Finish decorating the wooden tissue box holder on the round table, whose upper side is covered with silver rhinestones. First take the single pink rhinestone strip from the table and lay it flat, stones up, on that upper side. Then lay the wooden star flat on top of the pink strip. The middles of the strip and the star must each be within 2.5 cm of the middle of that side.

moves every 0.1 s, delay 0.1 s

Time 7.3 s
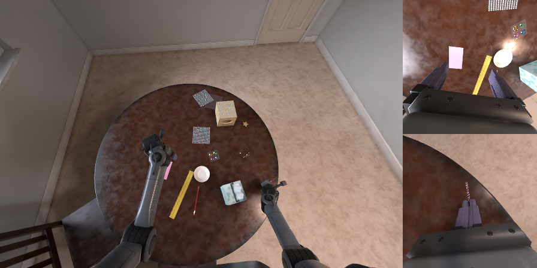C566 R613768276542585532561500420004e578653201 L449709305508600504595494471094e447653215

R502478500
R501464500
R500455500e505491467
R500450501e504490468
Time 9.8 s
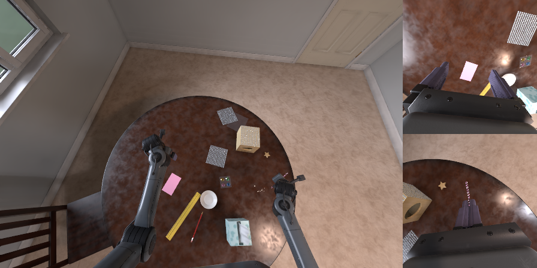C566 R613724278542585532560500420004e586645177 L449709305508600504595494471094e447653215

B559488552
B554488547
B547489541
B538491534
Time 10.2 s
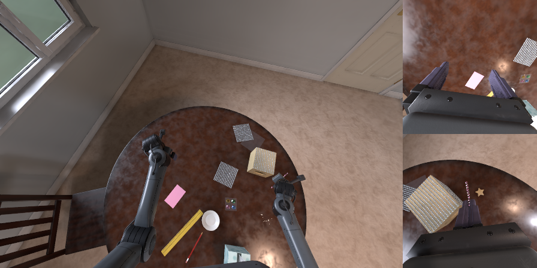C566 R612724278542585532560500420004e586645177 L449709305508600504595494471094e447653215

R500501498500499500500 B529493526
B519495517
B508498508
R499500498
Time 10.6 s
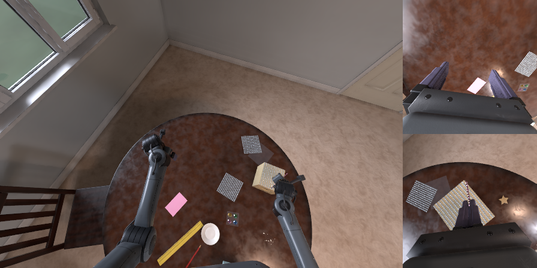C566 R613724278542585533561500421004e586645177 L449709305508600504595494471094e447653215

hold
hold
hold
hold
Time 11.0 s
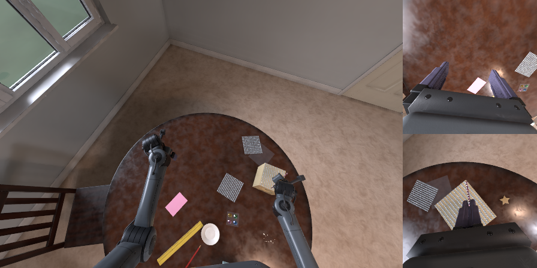C566 R613724277542585533561500421004e586645177 L449709305508600504595494471094e447653215

R495503506
R491508512
R491515512500499500500
R493520509
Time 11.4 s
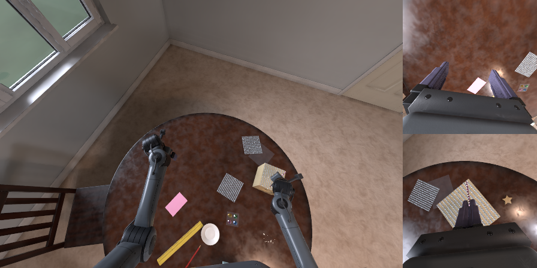C566 R611726280542585533561500421004e586646180 L449709305507600504595494471094e447653215

R496519504
R498514501
R500508500
R500505500
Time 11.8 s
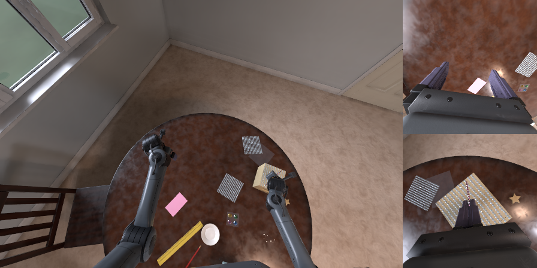C566 R609733282542585533562500421004e584648184 L449709305507600504595494471094e447653215

hold
hold
R500500499500500500515
R500500499500500500520
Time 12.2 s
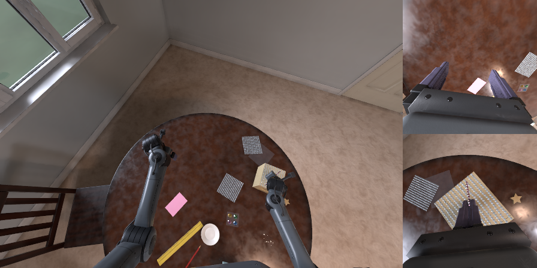C566 R609735283542584533562500421004e584648185 L449709305508600504595494471094e447653215

R500499500
hold
hold
hold
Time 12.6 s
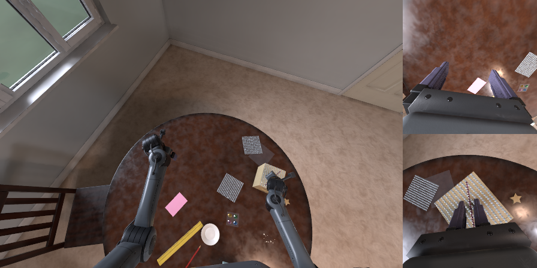C566 R608734282542584533562500421024e584648185 L449709305508600504595494471094e447653215

hold
R504489494e500497491
R509479486e503492480
R517479474e506486471
R525483464500500500511e506481464
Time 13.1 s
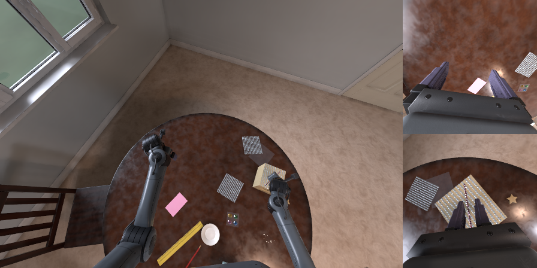C566 R610730280542585533562500421024e585646180 L449709305508600504595494471094e447653215

R529491457500501500500e504479463
R529499455500501500522e502480467
R528509458500501500500e501483475
R526520461500501500534e501488485
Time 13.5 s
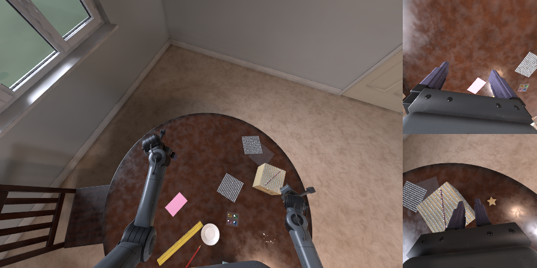C566 R622725262542585533561500421024e587638165 L449709305508600504595494471094e447653215

R521534468500501500500e500498497
R515544477500501500517e499507509
R508547487e498514519
R504546493500501500500
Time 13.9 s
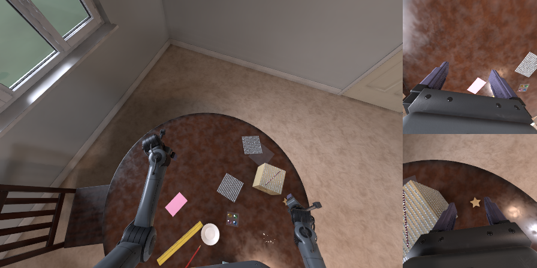C566 R632739248543585532560500420066e587636163 L449709305508600504595494471094e447652215

R501538497
R500526499
R500513499
hold
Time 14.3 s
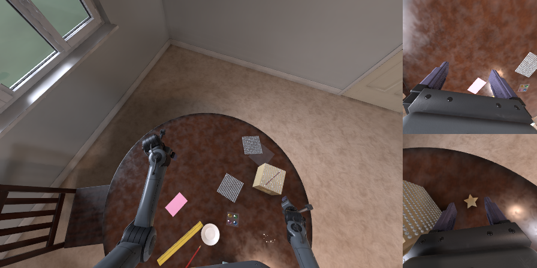C566 R633756246543585532559500419066e586642173 L449709305507600504595494471094e447653215

R500500500
hold
R501500501
R506504505
R512510508
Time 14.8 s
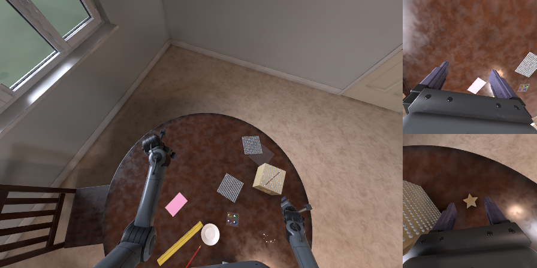C566 R633757246543585532559500419066e586643173 L449709305508600504595494471094e447653215

R514515510500499500500
R512518508
R507516505
R503512503
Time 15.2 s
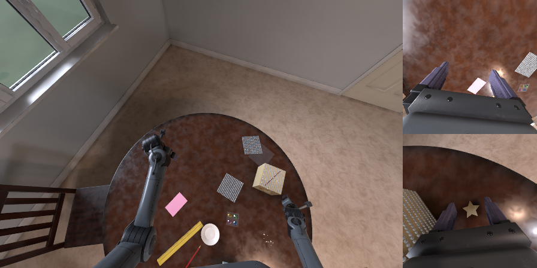C566 R639763250543585532560500420066e589646182 L449709305508600504595494471094e447653215

R500508500
R500505500
R500503500
R500501500
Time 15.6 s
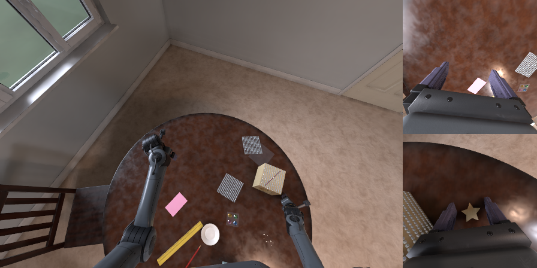C566 R640767251543585532560500420066e589647187 L449709305507600504595494471094e447653215

hold
hold
hold
R500500500500500500467
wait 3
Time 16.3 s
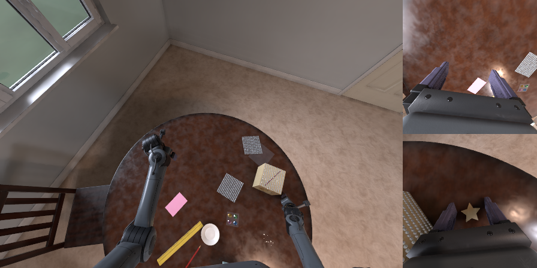C566 R640767251543585532560500420059e589647187 L449709305508600504595494471094e447653215

hold
hold
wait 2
R500490500
R500480501e499494480
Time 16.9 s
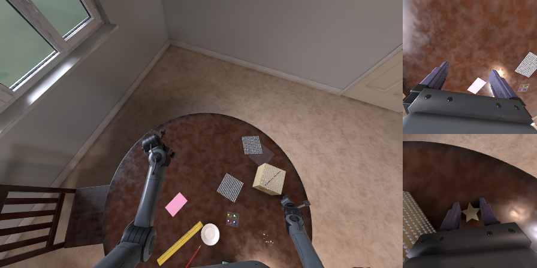C566 R640767251543585532560500420044e589647187 L449709305508600504595494471094e447653215

R499470500500499500500e500490473
R497462502500498500500e502486469
R497457505500498500500
R495455508500498500500
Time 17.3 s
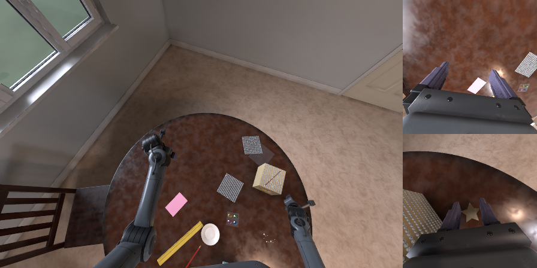C566 R639755251542585532561500421044e590643176 L449709305508600504595494471094e447653215

R491456512500497500500
R488458514500497500500e501489483
R486462517e498493489
R485468518501498500500e499496494
